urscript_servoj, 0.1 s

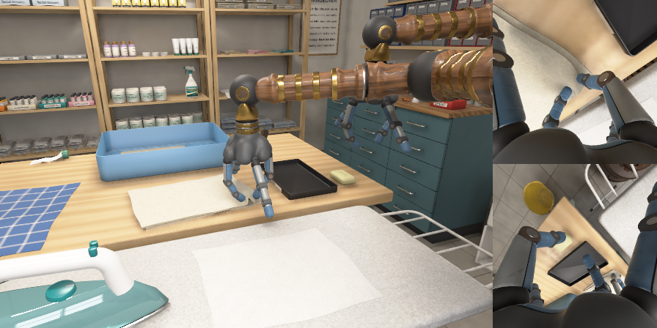R joints 21 100 -94 94 100 -85 -18, 679 18 157, 0 0 -100, 0 100 0, 54, tips 0 -37 178, 146 0 158, 0 37 179, -146 0 158. L joints -34 85 95 93 -84 -86 30, 719 357 26, 0 -2 -100, 0 -100 2, 21, tips 0 19 179, 146 0 158, 0 -22 180, -146 0 157. Torso joints 300. Camera -67 622 424, 89 -29 -35, -32 -95 -2
servoj([0.3664, 1.7472, -1.6490, 1.6382, 1.7389, -1.4818, -0.3133]) # right
rq_move(184) # right
set_thumb([0.000, -0.037, 0.178]) # right
set_index([0.146, 0.000, 0.158]) # right
set_middle([0.000, 0.037, 0.179]) # right
set_ring([-0.146, 0.000, 0.158]) # right
servoj([-0.5894, 1.4794, 1.6655, 1.6304, -1.4579, -1.4995, 0.5215]) # left
rq_move(228) # left
set_thumb([0.000, 0.019, 0.179]) # left
set_index([0.146, 0.000, 0.158]) # left
set_middle([0.000, -0.022, 0.180]) # left
set_ring([-0.146, 0.000, 0.157]) # left
set_torso([0.300])

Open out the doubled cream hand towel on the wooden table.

set_thumb([0.000, -0.038, 0.178]) # right
set_index([0.146, 0.000, 0.157]) # right
set_middle([0.000, 0.038, 0.179]) # right
set_ring([-0.146, 0.000, 0.157]) # right
servoj([-0.5868, 1.4789, 1.6675, 1.6289, -1.4560, -1.5012, 0.5187]) # left
rq_move(243) # left
set_thumb([0.000, 0.011, 0.175]) # left
set_index([0.145, 0.000, 0.159]) # left
set_middle([0.000, -0.009, 0.173]) # left
set_ring([-0.143, 0.000, 0.160]) # left
